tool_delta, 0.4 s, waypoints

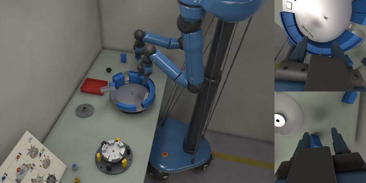R 40 1028 1509, 5 97 25, 26 -26 93, 56. L 46 940 1138, -15 99 8, -44 -14 88, 62. Base. Camera 1159, 1 68 73, 100 -2 0

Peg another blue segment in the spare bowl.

R444485495522490573500 L499501500 B500500500
